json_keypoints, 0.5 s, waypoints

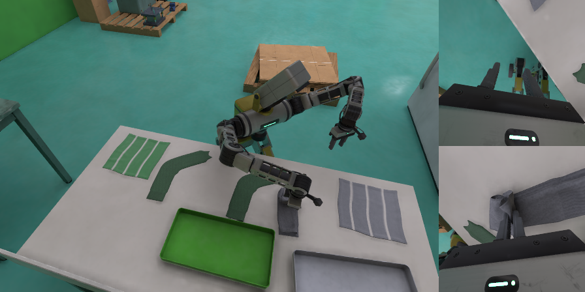R 496 -134 844, -16 17 -97, 67 -71 -23, 7. L 370 220 913, 0 0 -100, -11 -99 0, 50. Base. Camera 853 -671 1822, -60 30 -74, 46 89 0
{"right": {"points": [515.5, -153.9, 960.4, 487.4, -124.4, 846.7, 505.4, -143.6, 840.5]}, "left": {"points": [370.0, 220.2, 1032.9, 366.2, 185.5, 912.9, 374.0, 254.7, 912.9]}, "base": [0.0, 0.0, 0.000]}

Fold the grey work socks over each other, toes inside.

{"right": {"points": [522.9, -162.0, 949.9, 474.6, -118.1, 843.3, 524.4, -163.4, 824.9]}, "left": {"points": [369.9, 220.4, 1032.5, 366.1, 185.8, 912.5, 373.9, 255.0, 912.5]}}
